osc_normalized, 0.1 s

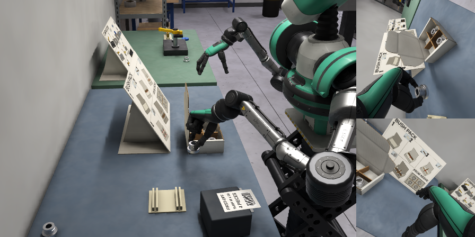R 306 -394 188, 0 0 -100, 100 0 0, 96, tips 15 -12 123, 21 106 124, 4 106 125, -13 107 122, -28 104 102. L 438 79 126, 49 16 -85, -32 95 0, 14, tips 15 -25 124, 15 -64 125, 7 -45 64, -10 -42 56, -22 -42 51. Base. Camera 548 1037 717, -5 -88 -47, -100 6 -1

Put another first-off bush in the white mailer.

[0.000, 0.000, 0.000, 0.000, 0.000, 0.000, -1.00, 0.000, 0.000, 0.000, 0.000, 0.000, 0.000, 0.000, 0.000, 0.000, 0.000, 0.000, 0.000, 0.000, 0.000, 0.000, -0.084, -0.112, -0.014, 0.002, -0.004, -0.103, 1.00, 0.000, 0.000, 0.000, 0.000, 0.000, 0.000, 0.000, 0.000, 0.000, 0.000, 0.000, 0.000, 0.000, 0.000, 0.000, 0.000, 0.000, 0.000]
